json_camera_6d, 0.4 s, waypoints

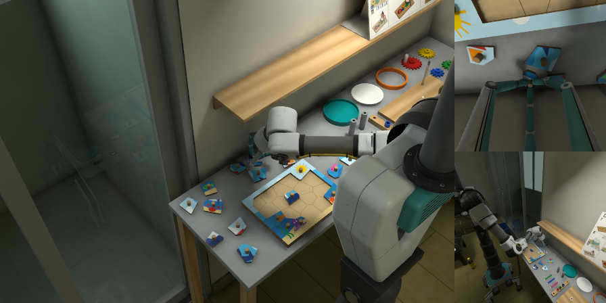R 88 18 1672, -21 33 92, -98 -7 -20, 10, tips 0 -11 200, 10 6 200, -10 6 200. Base. Camera 1262, -4 -68 -73
{"arm": {"position": [0.088, 0.018, 1.672], "rotation": [0.006, 0.942, -0.336, -0.977, -0.065, -0.202], "gripper": 0.010, "thumb": [0.000, -0.011, 0.200], "index": [0.010, 0.006, 0.200], "middle": [-0.010, 0.006, 0.200]}, "base": [0.000, 0.000, 0.000]}

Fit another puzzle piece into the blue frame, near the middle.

{"arm": {"position": [0.093, 0.010, 1.649], "rotation": [0.007, 0.941, -0.338, -0.977, -0.065, -0.202], "gripper": 0.000, "thumb": [0.000, -0.008, 0.197], "index": [0.003, 0.002, 0.197], "middle": [-0.003, 0.002, 0.197]}, "base": [0.000, 0.000, 0.000]}
